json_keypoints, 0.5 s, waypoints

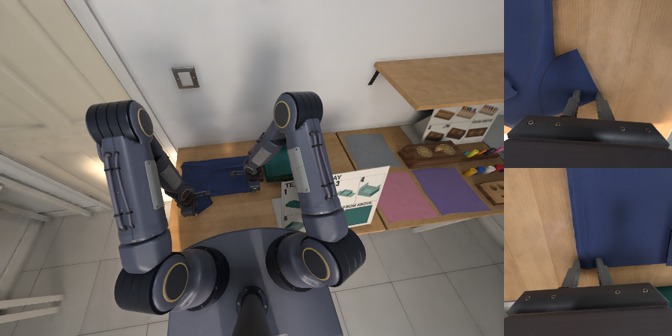R 417 -67 16, 0 0 -100, 100 0 0, 30. L 339 220 15, 0 -1 -100, -100 1 0, 30. Base. Head -8 58. Camera 42 -9 809, 52 -7 -85, -14 -99 0
{"right": {"points": [416.5, -66.9, 135.8, 391.8, -67.4, 15.7, 442.1, -67.3, 15.9]}, "left": {"points": [339.4, 220.4, 135.0, 314.5, 219.9, 15.1, 364.2, 219.6, 15.0]}, "base": [0.0, 0.0, 0.000], "head": [-0.138, 1.011]}

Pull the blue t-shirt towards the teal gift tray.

{"right": {"points": [416.7, -67.9, 131.9, 391.5, -67.9, 11.9, 441.8, -67.8, 11.9]}, "left": {"points": [340.2, 219.8, 131.5, 315.2, 219.3, 11.5, 364.9, 219.4, 11.5]}, "base": [0.0, 0.4, 0.000], "head": [-0.140, 1.011]}
